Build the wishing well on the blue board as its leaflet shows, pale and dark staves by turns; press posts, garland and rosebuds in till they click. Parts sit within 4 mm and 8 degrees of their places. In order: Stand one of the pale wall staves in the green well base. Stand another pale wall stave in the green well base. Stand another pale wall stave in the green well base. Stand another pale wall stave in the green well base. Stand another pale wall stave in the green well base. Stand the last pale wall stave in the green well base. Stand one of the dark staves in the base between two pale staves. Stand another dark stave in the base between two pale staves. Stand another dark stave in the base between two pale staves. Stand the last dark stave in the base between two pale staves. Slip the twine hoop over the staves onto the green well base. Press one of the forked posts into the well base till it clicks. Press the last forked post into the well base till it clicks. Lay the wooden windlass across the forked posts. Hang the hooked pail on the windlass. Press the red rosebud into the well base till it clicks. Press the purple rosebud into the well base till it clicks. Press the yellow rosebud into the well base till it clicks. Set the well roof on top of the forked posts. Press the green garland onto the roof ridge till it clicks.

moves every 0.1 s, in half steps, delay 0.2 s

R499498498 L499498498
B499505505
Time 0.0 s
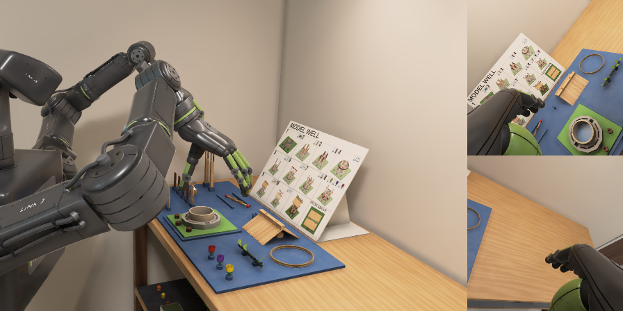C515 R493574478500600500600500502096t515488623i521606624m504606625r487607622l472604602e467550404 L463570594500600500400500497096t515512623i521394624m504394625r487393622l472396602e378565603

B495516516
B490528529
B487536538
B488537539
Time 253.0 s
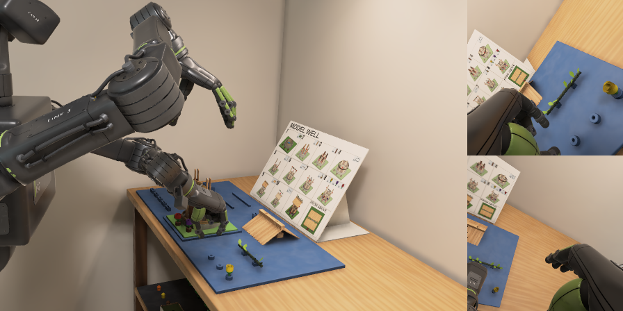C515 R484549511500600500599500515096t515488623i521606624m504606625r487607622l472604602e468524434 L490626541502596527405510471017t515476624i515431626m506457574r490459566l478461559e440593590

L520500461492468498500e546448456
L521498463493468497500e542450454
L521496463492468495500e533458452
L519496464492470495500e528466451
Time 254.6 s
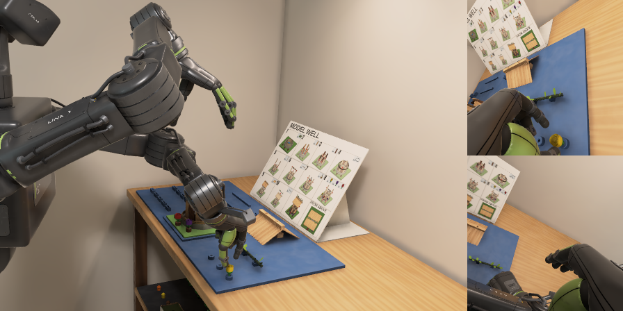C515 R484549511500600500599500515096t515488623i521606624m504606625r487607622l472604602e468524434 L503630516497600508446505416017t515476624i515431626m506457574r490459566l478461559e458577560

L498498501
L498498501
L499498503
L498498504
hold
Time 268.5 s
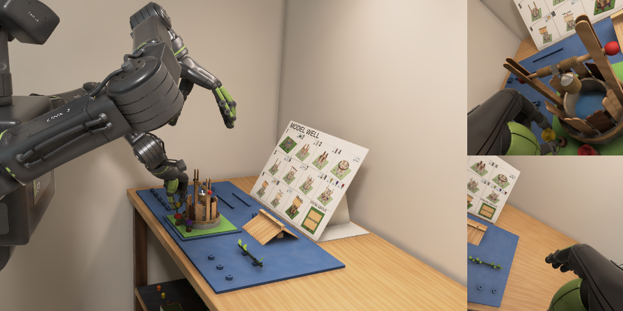C515 R484549511500600500599500515096t515488623i521606624m504606625r487607622l472604602e468524434 L462630600500600508446507416005t518468624i517441626m507455563r490457556l478459551e396559626

L498504497
L499502498
hold
hold
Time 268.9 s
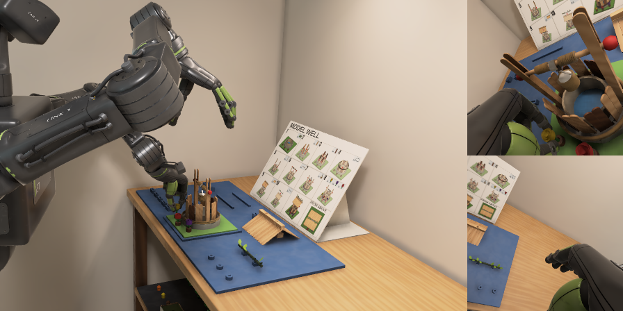C515 R484549511500600500599500515096t515488623i521606624m504606625r487607622l472604602e468524434 L462632600501600508446508416005t517468624i517441626m507455563r490457556l478459551e396559626

L498502497
L498504497
L496506498
L496506498
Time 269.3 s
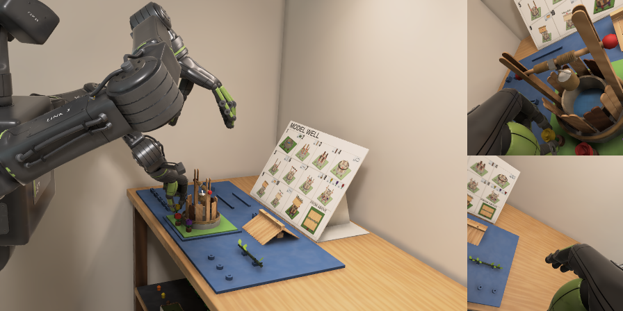C515 R484549511500600500599500515096t515488623i521606624m504606625r487607622l472604602e468524434 L462633600501600509446508416005t517467624i517441626m507455563r490457556l478459551e396559626

L498504497
L498504497
L498504497
L498506497
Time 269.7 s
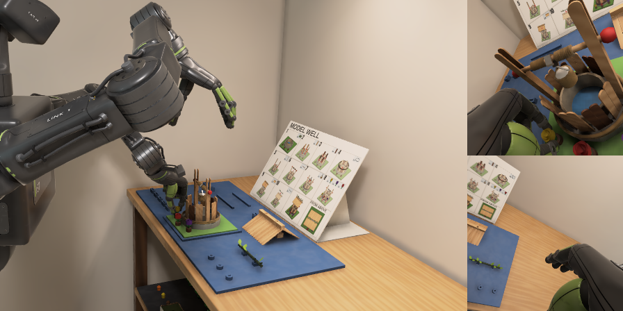C515 R484549511500600500599500515096t515488623i521606624m504606625r487607622l472604602e468524434 L462634600501600509446508416004t517467624i517441626m507455563r490457556l478459551e397560626

L498504497
Lt502485495i502519493
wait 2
L496502498
L496500498
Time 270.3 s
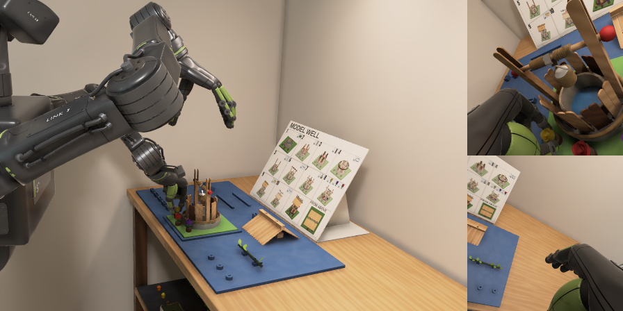C515 R484549511500600500599500515096t515488623i521606624m504606625r487607622l472604602e468524434 L462635600501600509446508416004t517467624i516440626m507455563r490457556l478459551e397560626

L496498498
L498496497
L498494497
L498492497
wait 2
L498496497
L498498497t501488497i502514495
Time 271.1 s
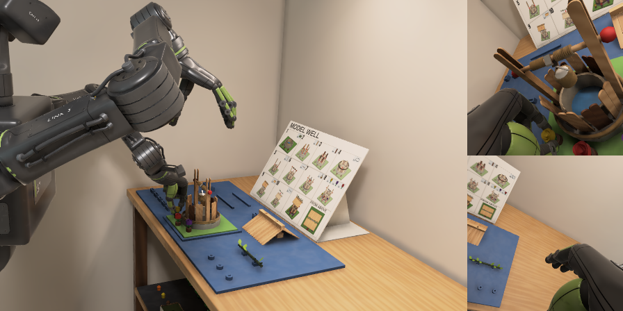C515 R484549511500600500599500515096t515488623i521606624m504606625r487607622l472604602e468524434 L462634600501600508446508416004t517467624i516440626m507455563r490457556l478459551e397560626

Lt500496499i500505499
Lt500501500i500499500
Lt500503500i500497500
Lt500505500i500496500
Lt499509500i499491499m500501505r500502503l500500503
Lt499505500i499493499m500501504r500503504l500501503
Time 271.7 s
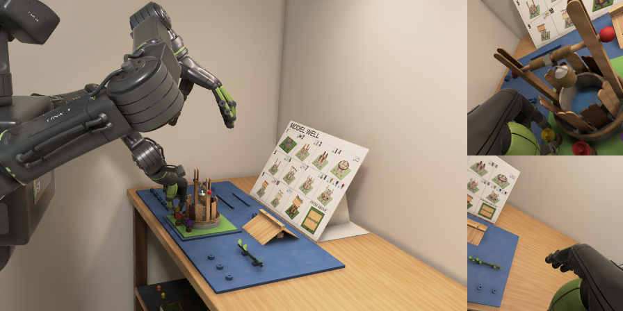C515 R484549511500600500599500515096t515488623i521606624m504606625r487607622l472604602e468524434 L462634600501600508446508416007t517469624i516438626m507455563r490457556l478459551e397560626

Li499496499m500501507r500502506l501502506
Lm500500506l500501503
Lt499500500i500501500m500500506l500500503
Lm500501503r500500502l500500502
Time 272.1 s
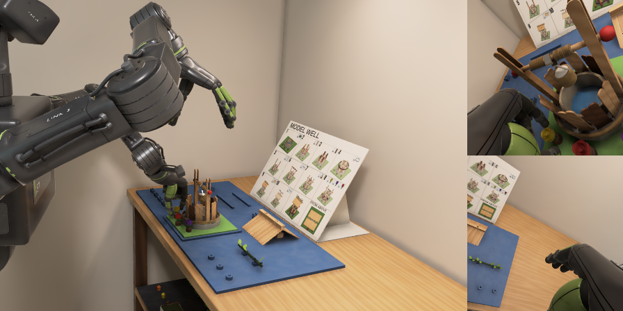C515 R484549511500600500599500515096t515488623i521606624m504606625r487607622l472604602e468524434 L462634600501600508446508416017t516476624i515430625m507456567r490460559l478459554e397560626

Lm499500502r500500502
Lr500500502
Lr500500502l500500501
L498490497m500500501
L498480497
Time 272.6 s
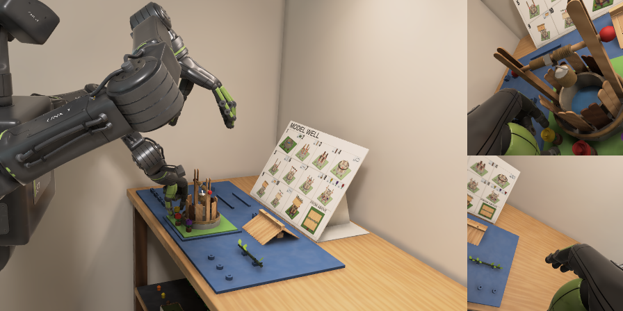C515 R484549511500600500599500515096t515488623i521606624m504606625r487607622l472604602e468524434 L462634600501600508446508416017t515476624i515431625m506456574r490460564l478460558e397560626

L496466498
L497454499
L499440498
L496430498
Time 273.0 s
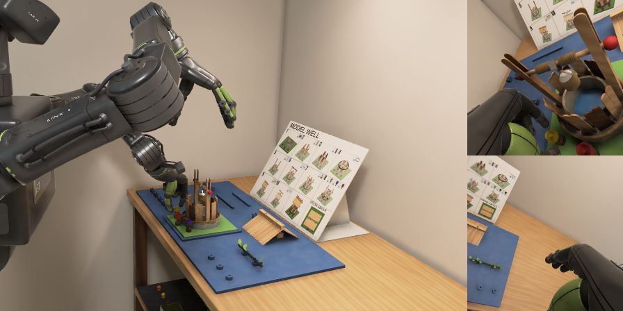C515 R484549511500600500599500515096t515488623i521606624m504606625r487607622l472604602e468524434 L462631600501600508446508416017t515476624i515431625m506457574r490460566l478460559e395559626

L495424496
L497420495e488480500
L495418496e492478498
L497418495e493478497
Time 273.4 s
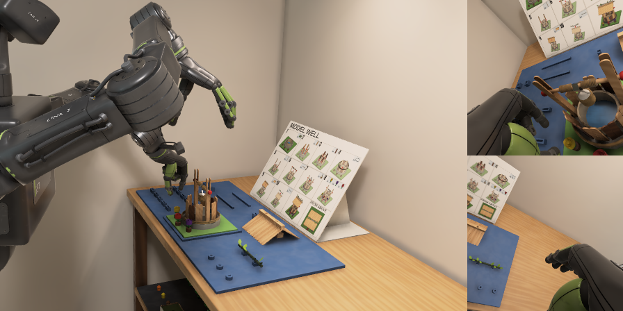C515 R484549511500600500599500515096t515488623i521606624m504606625r487607622l472604602e468524434 L461616600501600508446508416017t515476624i515431625m506457574r490460566l478460559e391557627

L506424494500502500500
L519430493500506500500
L545456488500512500500
L567480485500518500500
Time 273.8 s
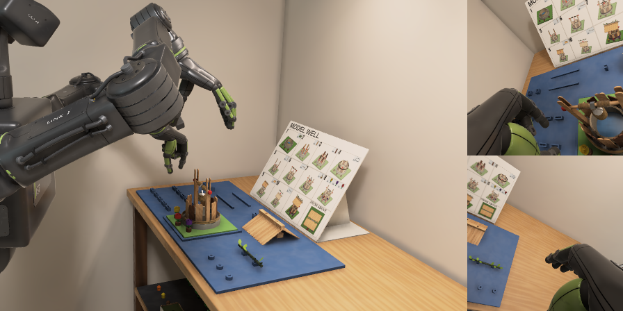C515 R484549511500600500599500515096t515488623i521606624m504606625r487607622l472604602e468525434 L461602600501600508446508416017t515476624i515431625m506457574r490460566l478460559e390552626

L576494484498520501500
L577496483497522499500
L576498484498522497500
L576498484498520497500
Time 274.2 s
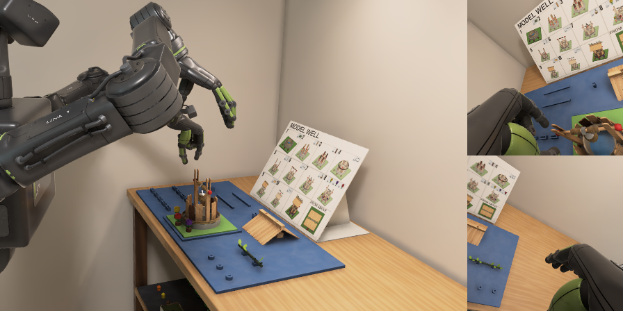C515 R484549511500600500599500515096t515488623i521606624m504606625r487607622l472604602e468525434 L475593597502600507436507423017t515476624i515431625m506457574r490460566l478460559e398548624

L577498483498520497500e546486482
L576500482499522498500
L576502482499520498500
L575508483498518497500
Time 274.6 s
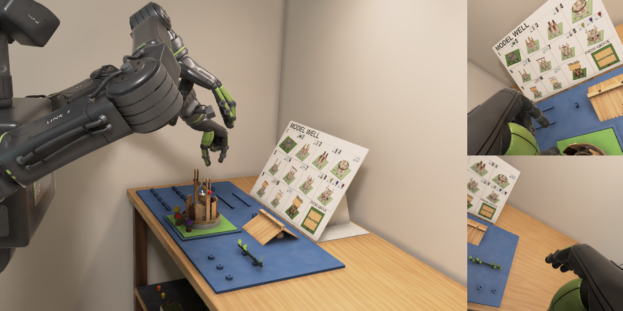C515 R484548511500600500599500515096t515488623i521606624m504606625r487607622l472604602e468525434 L491594594503600505425506434017t515476624i515431625m506457574r490460566l478460559e408545621

L570518483498516497500
L568528484499514498500
L567534483501510497500e553508471
L565538482501510497500
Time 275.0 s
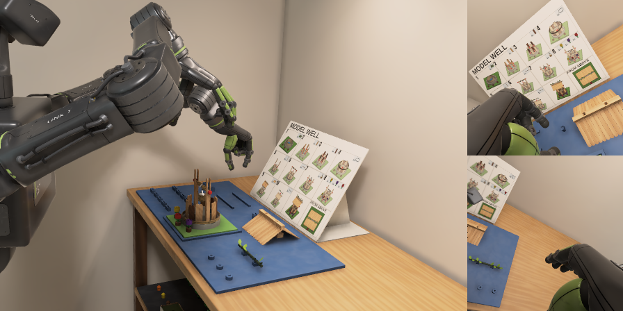C515 R484549511500600500599500515096t515488623i521606624m504606625r487607622l472604602e468524434 L508596590504600503416505445017t515476624i515431625m506457574r490460566l478460559e419545616

L564540480502510499500
L562544481500508500500
L551548486499506498500
L535554492501506497500
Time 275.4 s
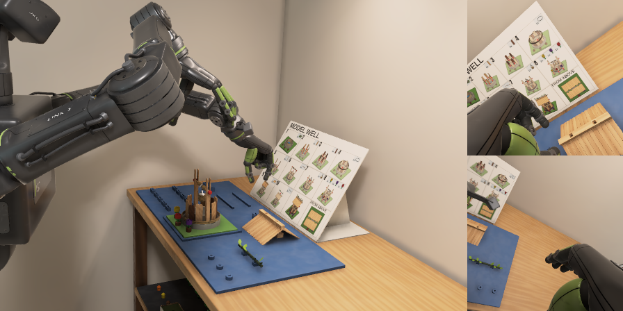C515 R484549511500600500599500515096t515488623i521606624m504606625r487607622l472604602e468524434 L521603587504600503413505452017t515476624i515431625m506457574r490460566l478460559e430548609

L518554495
L505548497e512520490
L498540497
L496532498
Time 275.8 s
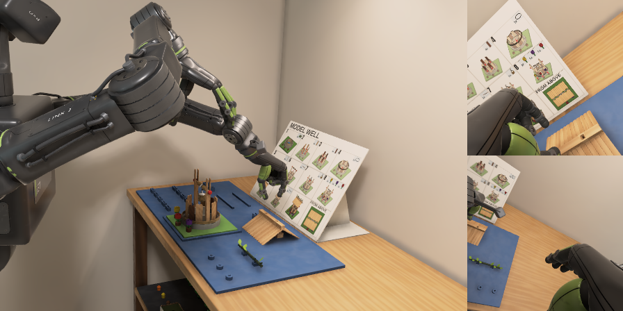C515 R484549511500600500599500515096t515488623i521606624m504606625r487607622l472604602e468524434 L532615585505600503410505456017t515476624i515431625m506457574r490460566l478460559e437554603

L496524498
L499514498
L499504498
hold
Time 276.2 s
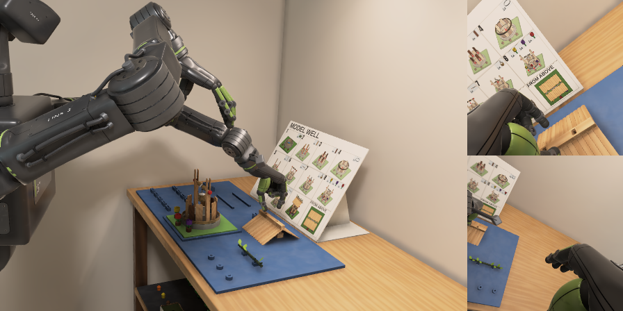C515 R484549511500600500599500515096t515488623i521606624m504606625r487607622l472604602e468524434 L532623585505600503410506456017t515476624i515431625m506457574r490460566l478460559e438557603

hold
L499500498
L499504498t500499500i500501500
L498512497t500495499i500505499m500500499r500500499l501500500
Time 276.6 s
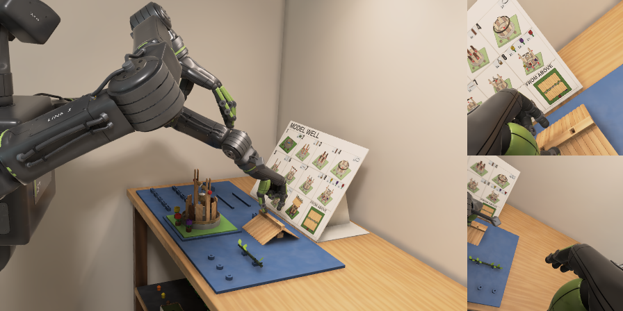C515 R484549511500600500599500515096t515488623i521606624m504606625r487607622l472604602e468524434 L532624585505600503410506456017t515476624i515431625m506457574r490460566l478460559e438558603

L498516497t501500500i499500500m500499500r500500501
L499518498t500496499i500504499m500500499r500500499
L497518499t500501500i500499500m500500501r500500501
L497516499t500496499i501504499m500500499r500500499
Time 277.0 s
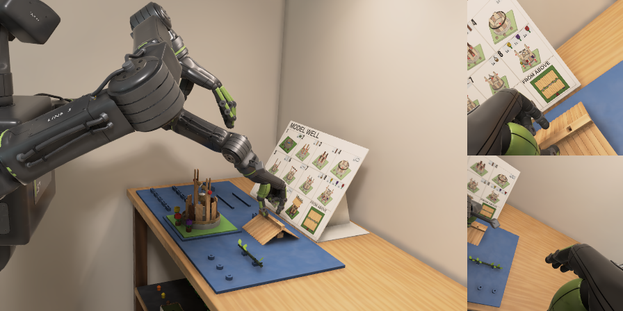C515 R484549511500600500599500515096t515488623i521606624m504606625r487607622l472604602e468524434 L532628585505600502410506456014t515474624i515432625m506456574r490460566l479460559e439559602

L499510498500500500500t500502501i500498501m500500501r500500501l500501501
L498506497t500497500i500504500m500500499r500500499l500501500
L498504497t501491498i501509498m500500497r500500497l500500497
Lt500502500i500499500m500500501r500500501l500499500
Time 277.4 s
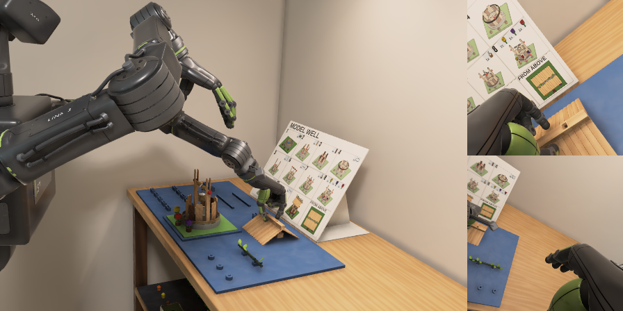C515 R484549511500600500599500515096t515488623i521606624m504606625r487607622l472604602e468524434 L532631585505600502410505456012t515472624i516433625m506457574r490460566l479461560e439561602

Li499495501r500500501l500500501
Lr500500502
hold
Lt500500501i500501500
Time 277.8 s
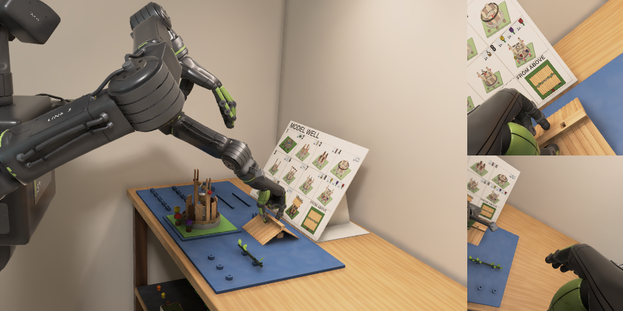C515 R484549511500600500599500515096t515488623i521606624m504606625r487607622l472604602e468524434 L532632585505600502410505456012t515473624i515433625m506457574r490460566l479461559e439562602

L497498499t500495500i500505499m500500499r500500499l500500499
Lt500499500i500501500m500500499r500499500l501500500
L497496499t500495499i500505499r500500499l500500499
Lt500496500i500503500m500500501r500500501l500500501
L499496498i500504500
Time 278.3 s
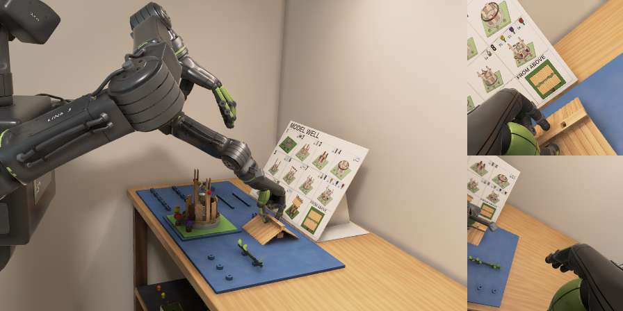C515 R484549511500600500599500515096t515488623i521606624m504606625r487607622l472604602e468524434 L532632585505600502410505456010t515471624i515436625m506457574r490460566l479461559e439562602

Lt500497501i500503501
Lt500497500i501504500
Lt500495500i501505500
Lt500500499i501505500
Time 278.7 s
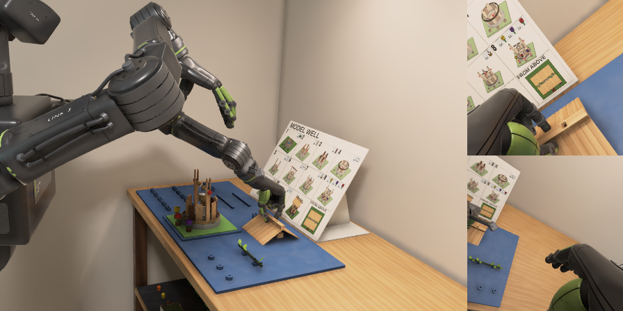C515 R484549511500600500599500515096t515488623i521606624m504606625r487607622l472604602e468524434 L532632585505600502410505456004t515468624i515439625m506457574r490460566l479461560e439562602

Lt500498499i500501499
Lt500494498i500505498m500500498r500500498l500500499
Lt501489497i501507497m500500497r500500497l501500497
Lt501491498m500500497r500500497
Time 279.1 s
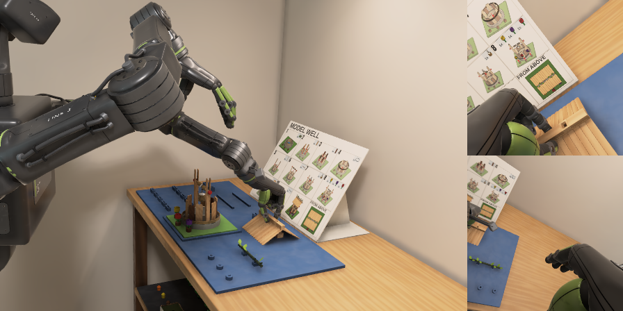C515 R484549511500600500599500515096t515488623i521606624m504606625r487607622l472604602e468524434 L532632585505600502410505456002t515467624i516442626m506457575r490460566l479461560e439562602

Lm500500497r500500497l501500497
Li501508497m500500497r500500497l501500497
L497492499m500500497r500500497
L497488499m500500497r500500497l500500498
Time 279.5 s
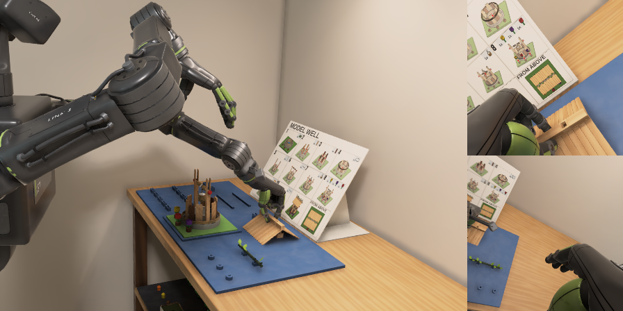C515 R484549511500600500599500515096t515488623i521606624m504606625r487607622l472604602e468524434 L532632585505600502410505456001t515465624i516442625m506456572r490460563l479461557e439562602

L499484498
L498480497i501507498m500500497r500499497l500500498
L498480497
L499482498500502500500m500500497l500499498
